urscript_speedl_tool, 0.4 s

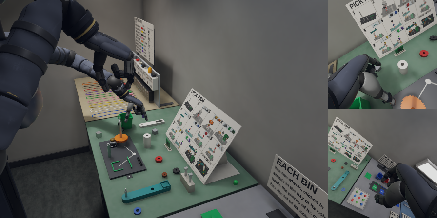R -111 231 561, 0 100 0, 93 0 37, 23, tips 14 21 124, 15 74 125, 6 43 74, -10 40 66, -21 39 59. L -136 659 1134, 2 96 -27, -96 -5 -26, 66, tips 15 9 124, 15 -102 125, 7 -43 74, -10 -40 66, -21 -39 60. Base. Camera 788, 1 47 88, 100 -1 0

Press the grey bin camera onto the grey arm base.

speedl(in_tool([0.000, 0.000, 0.000, 0.00, 0.00, 0.00]), a=5) # right
rq_move(193) # right
set_thumb([0.000, 0.000, 0.000]) # right
set_index([0.000, 0.000, 0.000]) # right
set_middle([0.000, 0.000, 0.000]) # right
set_ring([0.000, 0.000, 0.000]) # right
set_little([0.000, 0.000, 0.000]) # right
speedl(in_tool([-0.056, -0.150, 0.033, 0.15, -0.34, -0.62]), a=5) # left
rq_move(78) # left
set_thumb([0.000, 0.000, 0.000]) # left
set_index([0.000, 0.000, 0.000]) # left
set_middle([0.000, 0.000, 0.000]) # left
set_ring([0.000, 0.000, 0.000]) # left
set_little([0.000, 0.000, 0.000]) # left
set_base([0.000, 0.000, 0.000])
